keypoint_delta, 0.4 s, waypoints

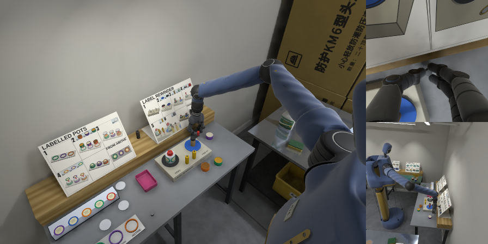R 89 1101 1159, -1 100 7, 91 -2 41, 4, tips 0 -14 177, 15 10 178, -15 15 179. Base. Camera 1155, 0 66 75, 100 0 0

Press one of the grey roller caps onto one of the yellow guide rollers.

R496411479505501501497501497t500506498i500497499m500493498 B500500500
